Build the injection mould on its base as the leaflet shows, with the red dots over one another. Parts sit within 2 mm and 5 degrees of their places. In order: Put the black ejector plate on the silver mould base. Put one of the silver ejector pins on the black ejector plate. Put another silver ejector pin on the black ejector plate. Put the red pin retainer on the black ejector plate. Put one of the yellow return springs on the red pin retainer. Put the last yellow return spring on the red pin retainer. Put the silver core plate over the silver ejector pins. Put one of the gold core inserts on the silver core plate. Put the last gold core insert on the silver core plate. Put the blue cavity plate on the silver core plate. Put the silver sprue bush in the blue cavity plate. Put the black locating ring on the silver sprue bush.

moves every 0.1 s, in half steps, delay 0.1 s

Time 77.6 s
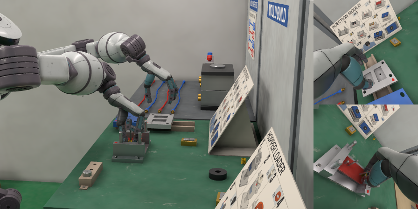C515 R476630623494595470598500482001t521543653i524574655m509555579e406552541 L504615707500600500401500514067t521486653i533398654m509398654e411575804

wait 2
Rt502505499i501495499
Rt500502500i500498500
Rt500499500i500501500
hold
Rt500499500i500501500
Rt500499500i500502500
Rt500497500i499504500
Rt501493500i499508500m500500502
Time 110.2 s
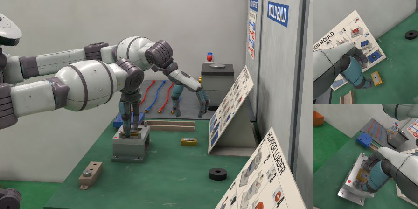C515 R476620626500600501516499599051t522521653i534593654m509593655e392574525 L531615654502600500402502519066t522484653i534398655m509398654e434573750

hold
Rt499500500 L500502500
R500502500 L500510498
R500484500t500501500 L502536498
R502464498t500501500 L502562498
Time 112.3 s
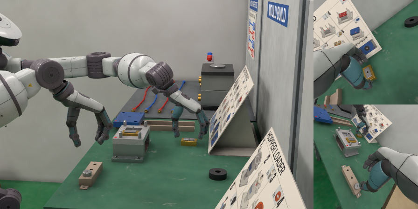C515 R446611569502600502591497542049t521523653i534592654m509592655e329600506 L531636653501600500402501519071t521487654i534396655m509396654e435584751

R498512494
R500506498
R500500500500500500500
R500500500
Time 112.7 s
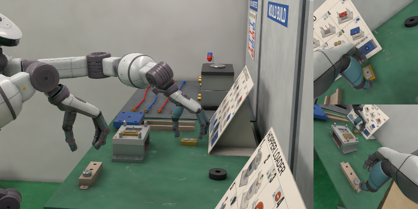C515 R445614566501600501593498538049t521523653i534592654m509592655e327601506 L532636653501600500402501519071t521487654i534396655m509396654e435584751

L500502500
L500512500
L500522500
L500528500
L500524500
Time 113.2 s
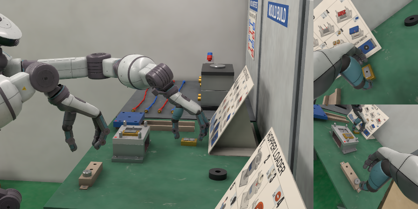C515 R445613566502600501593498538049t521523653i534592654m509592655e327601506 L531638653501600500402501519071t521487654i534396655m509396654e435586751

hold
L500504500
hold
hold
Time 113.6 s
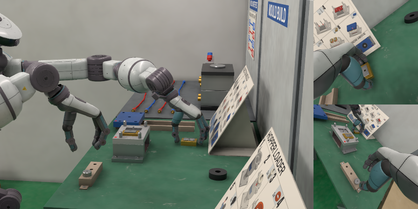C515 R445613566502600501593498538049t521523653i534592654m509592655e327601506 L531641653501600500402501519071t521487654i534396655m509396654e435588751

Lt500499500i500502500m500502500
Lt500495500i500505500m500505500
hold
Li500505500m500505500
Lt500496500i500505500m500505500
Li500505500m500505500
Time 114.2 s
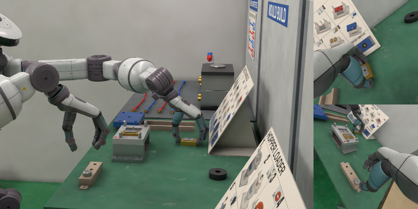C515 R445613566502600501593498538049t521523653i534592654m509592655e327601506 L531642653501600500402501519061t521483654i533401655m509401654e435588751

Lt500496500i500500499m500499500
Lt500496499i500502499m500502499
Lt501486498i499507499m499507498
Lt502476496i499513499m499512497
L500496500t502474495i499514498m499513497
L500484500t502473495i499515498m500514497
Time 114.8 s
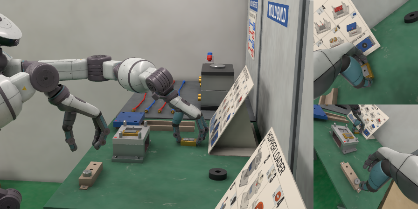C515 R445614566502600501593498538049t521523653i534592654m509592655e327601506 L531642653501600500402501519055t521480653i533405654m509405654e435588751

L498466500e500476498
L488440498e498462502
L476418494t502472494e496454506
L454418488e494458514
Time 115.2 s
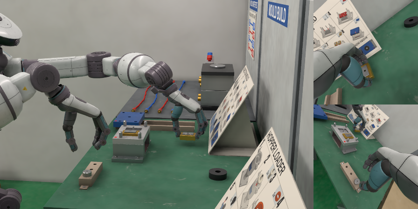C515 R445614566501600501593498538049t521523653i534592654m509592655e327601506 L530633653501600500402501519054t521480653i534406654m509405654e435584751

L436426484500498500500e492454518
L420444480e492460520
L410452480500496500500e492466520
L404460478e492472518
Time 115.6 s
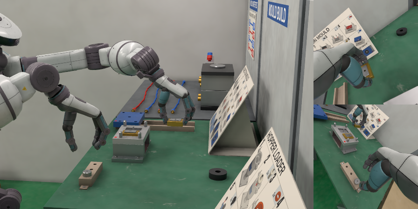C515 R445614566502600501593498538049t521523653i534592654m509592655e327601506 L516620649502600499402502518054t521480653i534405654m509405654e433575755

L404458476502498500500e492466510
L402462476502498502500e492464506
L402462476500496502500e494468500
L410470478e496476496
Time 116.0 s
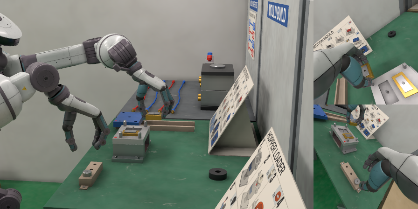C515 R445614566502600501593498538049t521523653i534592654m509592655e327601506 L496612644503600500401503516054t521480653i534405654m509405654e432568758

L420482480502498502500e496476496
L438506484502498502500
L458530488
L480538494
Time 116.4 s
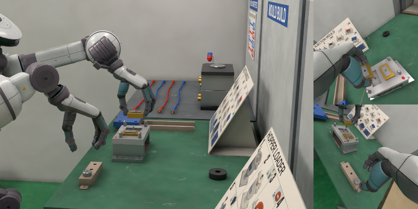C515 R445614566502600501593498538049t521523653i534592654m509592655e327601506 L480611640503600500401503514054t521480653i534405654m509405654e431564758

L492536500
L498520502
hold
hold
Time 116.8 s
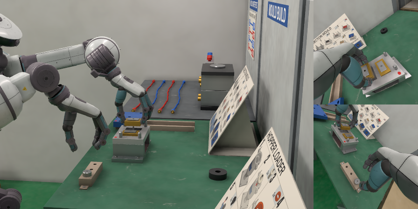C515 R445614566502600501593498538049t521523653i534592654m509592655e327601506 L479617640502600500401502514054t521480653i534405654m509405654e432568758

L498498498
hold
hold
L500498500
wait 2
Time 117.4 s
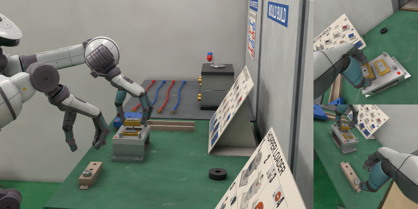C515 R445614566502600501593498538049t521523653i534592654m509592655e327601506 L479617640502600500401502514054t521480653i534405654m509405654e432568758

L500504500
L500510500500498500500
L500514500
L500512498
L500512500e500502500
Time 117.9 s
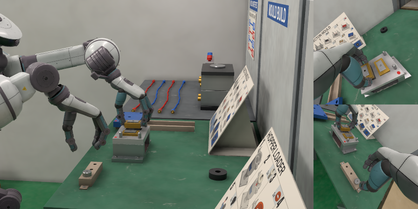C515 R445614566502600501593498538049t521523653i534592654m509592655e327601506 L479619640502600500401502513054t521480653i534405654m509405654e432570758

L500510500e500502500
L500506502e500502500
L500504502e500502502
L498500500e500500500
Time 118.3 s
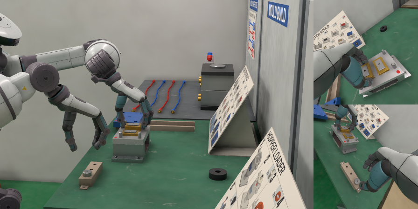C515 R445614566502600501593498538049t521523653i534592654m509592655e327601506 L479622640502600500401502513054t521480653i534405654m509405654e432571758

L496502496e500498500
hold
L498504498
hold
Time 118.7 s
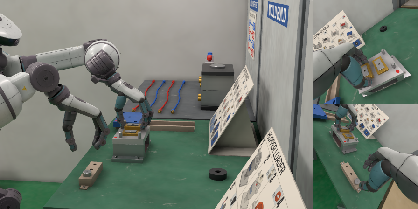C515 R445614566502600501593498538049t521523653i534592654m509592655e327601506 L478622639502600500401502513054t521479653i534405654m509405654e432570758

hold
L500498500
L500490502
hold
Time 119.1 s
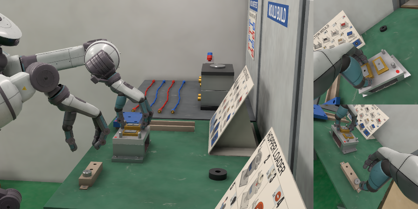C515 R445613566502600501593498538049t521523653i534592654m509592655e327601506 L478622639502600500401502513054t521479653i534405654m509405654e432570757

L500492500
hold
L500496500
hold
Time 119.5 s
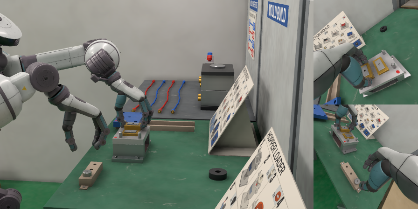C515 R445613566502600501593498538049t521523653i534592654m509592655e327601506 L478621639502600500401502513054t521479653i534405655m509405654e432570757

hold
L500496502
Lt503473495
L500496502
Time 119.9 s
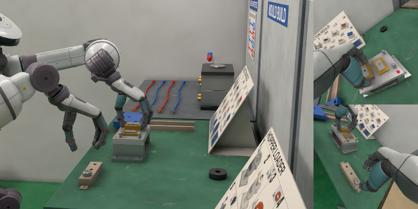C515 R445614566502600501593498538049t521523653i534592654m509592655e327601506 L479621640502600500401502513054t521479653i534405655m509405654e432570758

hold
L500496500
hold
L500498500
L500502500
L502502502
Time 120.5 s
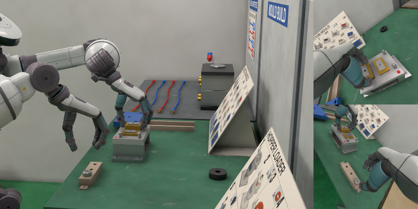C515 R445614566502600501593498538049t521523653i534592654m509592655e327601506 L479621640502600500401502513054t522480653i534405655m509405654e432570758

L502502502
L500500500
L494502496
hold
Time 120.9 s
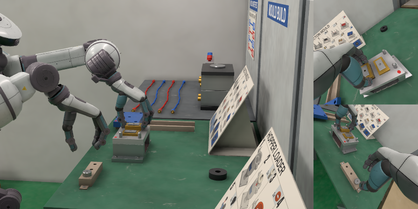C515 R445613566502600501593498538049t521523653i534592654m509592655e327601506 L479622640502600500401502513054t522480653i534405655m509405654e432571758

L498502498
L500500500
L500500500
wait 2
L500502500t501486498i499507499m499507498
Lt499500500i500501500m500501500
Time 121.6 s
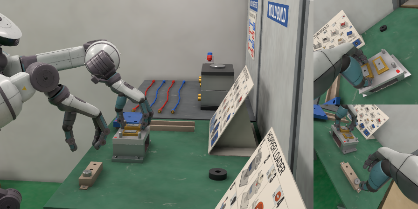C515 R445613566502600501593498538049t521523653i534592654m509592655e327601506 L479622640502600500401502513054t521480653i534405655m509405654e432571758

Lt500501500i500499500m500499500
hold
Lt500501500i500499500m500499500
Li500499500m500499500
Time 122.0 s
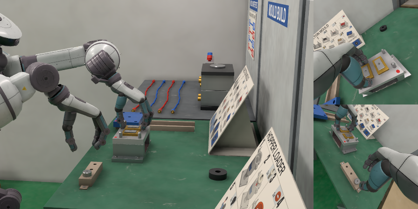C515 R445613566502600501593498538049t521523653i534592654m509592655e327601506 L479622640502600500401501513057t521481653i534404655m509403655e432571758

Lt500506500i500495500m500495500
Lt500510500i500491500m500492500
Lt501515500i500490500m500490500
Lt501517499i500490500m500490500
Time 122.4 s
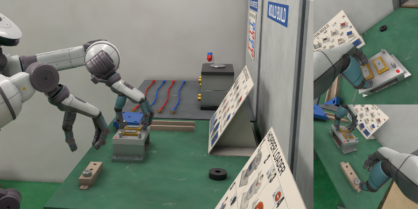C515 R445613566502600501593498538049t521523653i534592654m509592655e327601506 L479622640502600500401502513069t521487653i534397655m509397655e432571758

Lt501518499i500490500m500489500
Lt500511500i500489500m500489500
Li500489500m500489500
Lt499504501i500489500m500489500
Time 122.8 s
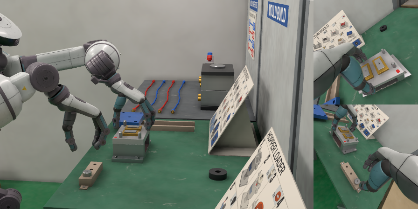C515 R445613566502600501593498538049t521523653i534592654m509592655e327601506 L479623640502600500401502513102t522506653i534383655m509384655e432571758

Lt500505500i500491500m500491500
Li500496500
Li500499500
hold
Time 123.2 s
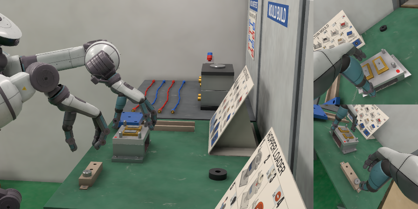C515 R445613566502600501593498538049t521523653i534592654m509592655e327601506 L479623640502600500401502513117t522511653i534373655m510373655e432571758

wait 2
L500498500
hold
L500490500
L500474500
L500458504e494472504
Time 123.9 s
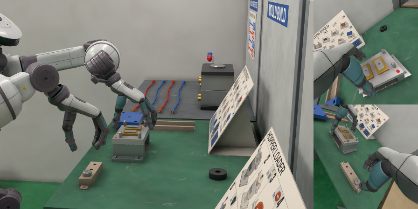C515 R445614566502600501593498538049t521523653i534592654m509592655e327601506 L479622640502600500401502513117t522511653i534373655m510373655e432571758

L498454514
L496468532
L494490554
L494508576e480506572
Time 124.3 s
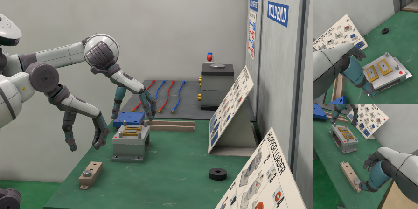C515 R445613566502600501593498538049t521523653i534592654m509592655e327601506 L478613643502600500401502513117t522511653i534373655m510373655e431566761

L492516592e472510590
L490520600500500502500e468518592
L490522602e462518594
L490522602
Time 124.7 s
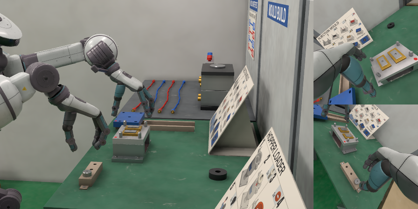C515 R445613566502600501593498538049t521523653i534592654m509592655e327601506 L476616661502600500401502513117t522511653i534373655m510373655e425569778

L490522600
L490524600e450522588
R500500500 L492522602e444518586
L492520602500500502500e440518582
